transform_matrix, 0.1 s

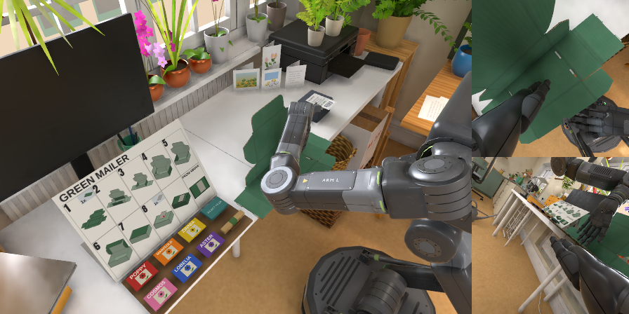R 266 -61 644, 31 39 -87, 54 68 50, 29, tips 56 104 74, 27 143 97, 5 153 102, -17 142 101, -40 123 85. L 373 9 805, -69 0 -72, -72 -1 69, 29, tips 55 -104 74, 27 -144 97, 5 -153 103, -18 -145 97, -40 -123 85. Base. Camera 52 760 1609, 48 -54 -69, -76 -65 -2
right matrix: -0.784 0.537 0.310 0.266 0.620 0.678 0.394 -0.061 0.001 0.501 -0.865 0.644; gripper: 0.029; thumb: 0.056 0.104 0.074; index: 0.027 0.143 0.097; middle: 0.005 0.153 0.102; ring: -0.017 0.142 0.101; little: -0.040 0.123 0.085
left matrix: 0.007 -0.721 -0.692 0.373 -1.000 -0.010 0.000 0.009 -0.007 0.692 -0.721 0.805; gripper: 0.029; thumb: 0.055 -0.104 0.074; index: 0.027 -0.144 0.097; middle: 0.005 -0.153 0.103; ring: -0.018 -0.145 0.097; little: -0.040 -0.123 0.085
base: 0.000 0.000 0.000

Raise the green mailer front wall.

right matrix: -0.790 0.531 0.307 0.268 0.613 0.683 0.397 -0.061 0.001 0.502 -0.865 0.649; gripper: 0.030; index: 0.027 0.143 0.096; ring: -0.018 0.145 0.097
left matrix: 0.000 -0.685 -0.728 0.372 -1.000 -0.001 0.001 0.010 -0.001 0.728 -0.685 0.798; gripper: 0.032; thumb: 0.056 -0.104 0.074; index: 0.027 -0.143 0.097; middle: 0.008 -0.160 0.094
